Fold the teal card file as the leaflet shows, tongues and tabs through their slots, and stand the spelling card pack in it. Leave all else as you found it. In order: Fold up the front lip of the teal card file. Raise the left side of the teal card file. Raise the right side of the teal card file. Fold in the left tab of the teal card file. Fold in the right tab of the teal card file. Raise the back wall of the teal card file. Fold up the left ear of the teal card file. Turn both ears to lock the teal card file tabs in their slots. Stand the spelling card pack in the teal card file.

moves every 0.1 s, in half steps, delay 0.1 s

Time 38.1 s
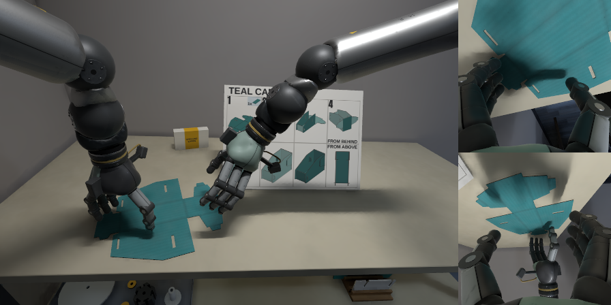C531 R495578342443582491514500401103t500437645i523557647m500557647r477557647e605487344 L449591331500600500595500469099t500559645i523443647m500443647r477443647e417478277

R468506514500488500500t500504500i500495500m500495500r500495500 L483496499500478500500
R466506515501488502500t500504500i500495500m500495500r500495500 L484496500500478500500
R465508514501488502500t500504500i500495500m500495500r500495500 L484498500500478500500
R466508513500488500500t500504500i500495500m500495500r500495500 L484498500500478500500
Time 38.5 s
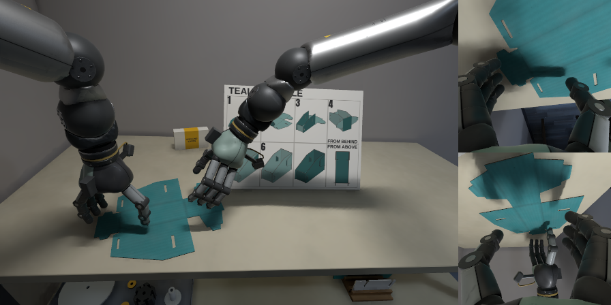C531 R487579346444582486524500403092t500442645i523551646m500551646r477551646e597489345 L445591331500600500599500486099t500559645i523443647m500443647r477443647e415479275

R468506514500488500500t500505500i500495500m500495500r500495500 L484498500500478500500
R468506514501488502500t500505500i500495500m500495500r500495500 L484498500500478500500e493518495
R468510509501490502500t500505500i500495500m500495500r500495500 L483498499498480501500e491522492
R470516502500494500500t500505500i500495500m500495500r500495500e454510495 L483498499500478500500
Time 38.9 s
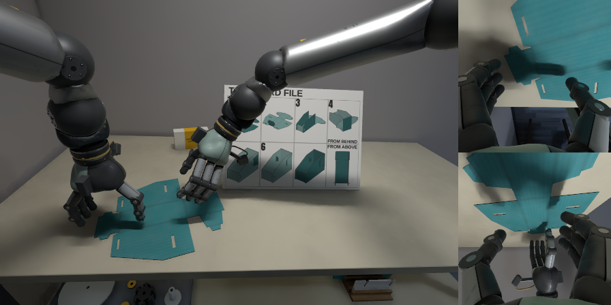C531 R481581348445582482531500405082t500446645i523546646m500546646r477546646e590490344 L442591331500600500600500500099t500559645i523443647m500443647r477443647e414481273

R472522495t500505500i500495500m500495500r500495500 L484496500500478500500
R477524491t500505500i500495500m500495500r500495500 L483494499500478500500
R477526488t500505500i500495500m500495500r500495500 L485496497500478500500
R477524491t500505500i500495500m500495500r500495500 L485496497500480500500
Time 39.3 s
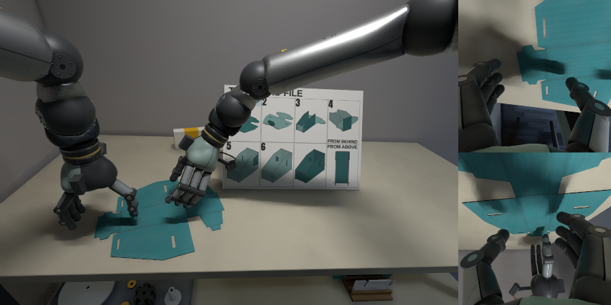C531 R474587347446582481533499406070t500452645i523539646m500539646r477539646e580494343 L437591331501600500598499519099t500559645i523443647m500443647r477443647e412483271

R479524491t500505500i500495500m500495500r500495500 L484496500500482500500
R484520493t500505500i500495500m500495500r500495500 L487496500500482500500
R488514495t500505500i500495500m500495500r500495500 L492498499501486502500
R493510495t500505500i500495500m500495500r500495500 L496498498501492502500
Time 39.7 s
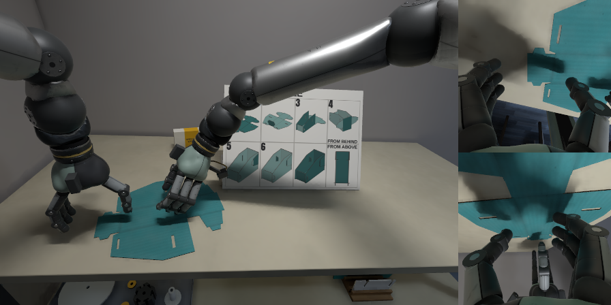C531 R469592346446582480533499406059t500457645i523534646m500534646r477534646e575498342 L434590331501600500595499532099t500559645i523443647m500443647r477443647e411484269

Rt500505500i500495500m500495500r500495500 L500498497
Rt500505500i500495500m500495500r500495500
Rt500505500i500495500m500495500r500495500
Rt500505500i500495500m500495500r500495500
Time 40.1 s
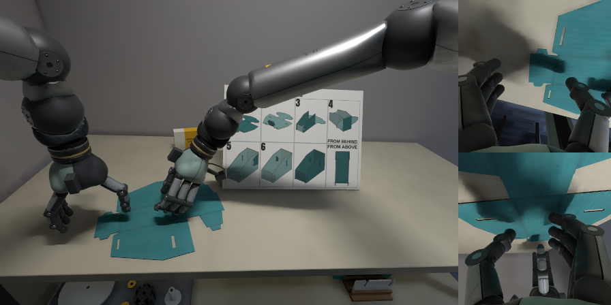C531 R469592346446582481533500406048t500462645i523528646m500528646r477528646e575498342 L434590331500600500594499533099t500559645i523443647m500443647r477443647e410484269

Rt500505500i500495500m500495500r500495500
Rt500505500i500495500m500495500r500495500 Lt500501500i500498500m500499500r500498500
Rt500505500i500495500m500495500r500495500 Lt500505501i500488499m500496501r500490499
Rt500506500i500495500m500495500r500495500 Lt500511501i500473494m500490501r500475495
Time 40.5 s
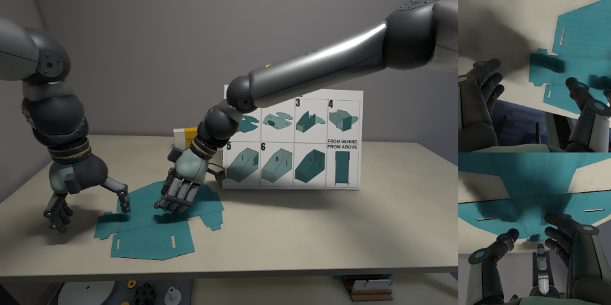C531 R469592346446582481533500406038t500467645i523523646m500523646r477523646e575498342 L434590331500600500594499533100t500559645i523442647m500442647r477442647e410484269

Rt500506500i500495500m500495500r500495500 Lt500514500i500464487m500487500r500465488
Rt500506500i500495500m500495500r500495500 Lt500509500m500489499r500468485
Rt500506500i500495500m500495500r500495500 Lt500505500i500484491r500479487
Rt500506500i500495500m500495500r500495500 Lt500504500i500492494
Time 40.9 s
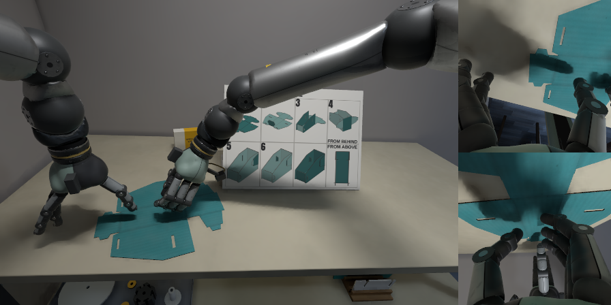C531 R469592346446582481533500406026t500473645i523517647m500517647r477517647e575498342 L434590331500600500595499533126t500572645i523405635m500427647r477404634e410484269

Rt500506500i500495500m500495500r500495500 Li500494495
Rt500506500i500495500m500495500r500495500
Rt500506500
Rt500506500
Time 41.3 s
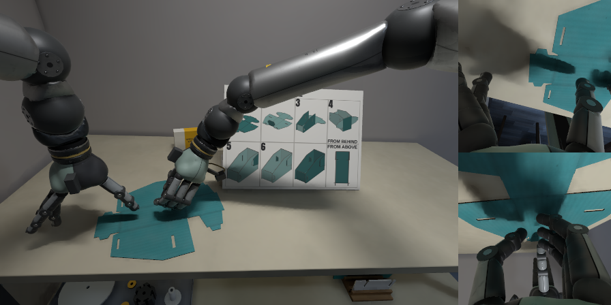C531 R469592346446582481533500406013t500480645i523511647m500511647r477511647e575498342 L434590331500600500595499533126t500576645i523398630m500426646r477398630e410484269

Rt500506500
Rt500506500
Rt500503499i500498500m500498500r500498500
Rt500502500i500499500m500499500r500499500 Lt500497500m500504500
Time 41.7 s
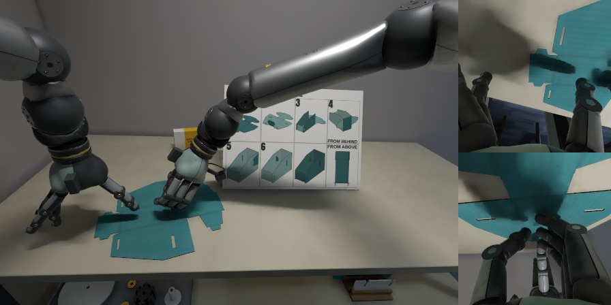C531 R469592346446582481533500406004t500487645i523509647m500509647r477509647e575498342 L434590331500600500595499533126t500576645i523398629m500426646r477398630e410484269

R502500496t500502500 L502500499t500493500m500507501
Ri500501500m500501500r500501500 L503502500t500491499m500510500
R503500497 L504504499t500490499m500510500
R503500500 L504504499498500501500t500491499m500510499
R504500502 L504506499t500492500m500510500
